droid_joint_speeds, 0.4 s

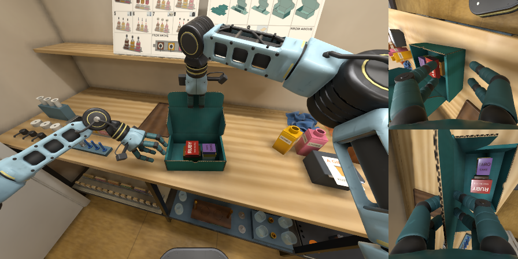R joints 117 9 -98 69 103 -89 -120, 553 -6 233, 26 0 -97, -97 2 -26, 0, tips 18 -6 130, 19 6 131, -19 6 130, -19 -6 130. L joints 53 63 -51 112 -72 72 129, 443 142 88, 1 -67 -74, 2 74 -67, 57, tips 19 37 131, 19 -37 131, -19 -37 131, -19 37 131. Torso joints 569. Base. Head 0 43. Camera 137 1 495, 73 0 -68, 0 -100 0

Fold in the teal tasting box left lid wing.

[0.00, 0.00, 0.00, 0.00, 0.00, 0.00, 0.00, 1.00, 0.000, 0.000, 0.000, 0.000, 0.000, 0.000, 0.000, 0.000, 0.000, 0.000, 0.000, 0.000, -0.09, 0.00, -0.04, -0.03, -0.05, -0.08, -0.08, 0.49, 0.000, 0.000, 0.000, 0.000, 0.000, 0.000, 0.000, 0.000, 0.000, 0.000, 0.000, 0.000, 0.000, 0.000, 0.000, 0.000, 0.00, 0.00]
